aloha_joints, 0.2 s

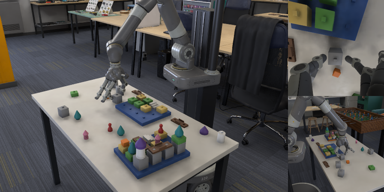R joints -5 21 -1 120 -11 45 -33, 514 34 52, 0 0 -100, 91 43 0, 57, tips 0 -41 176, 30 124 157, 0 39 178, -30 122 159. Torso joints 630. Base. Camera 854 1399 684, -32 -85 -42, -94 35 0
[-0.085, 0.375, -0.014, 2.092, -0.189, 0.783, -0.583, 0.38, 0.000, -0.041, 0.176, 0.030, 0.124, 0.157, 0.000, 0.039, 0.178, -0.030, 0.122, 0.159, 0.630, 0.000, 0.000, 0.000]

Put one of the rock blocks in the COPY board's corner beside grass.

[-0.085, 0.374, -0.014, 2.091, -0.189, 0.784, -0.583, 0.31, 0.000, -0.037, 0.176, 0.030, 0.124, 0.158, 0.000, 0.034, 0.178, -0.030, 0.125, 0.157, 0.630, 0.000, 0.000, 0.000]
